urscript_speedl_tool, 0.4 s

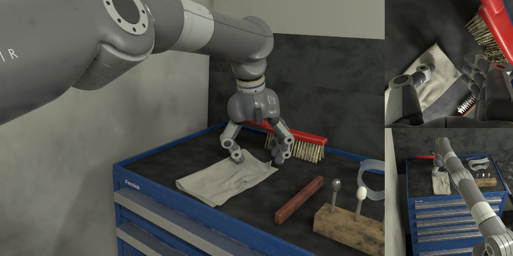R 162 328 780, 19 96 22, 98 -20 2, 65, tips 0 -45 175, 30 44 179, 0 44 178, -30 44 178. Camera 1321, 0 32 95, 100 -1 0

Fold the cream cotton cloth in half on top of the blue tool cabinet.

speedl(in_tool([0.006, 0.014, -0.034, -0.07, -0.01, 0.00]), a=5)
rq_move(163)
set_thumb([0.000, 0.020, -0.002])
set_index([0.000, -0.015, -0.003])
set_middle([0.000, -0.015, -0.003])
set_ring([0.000, -0.012, -0.003])
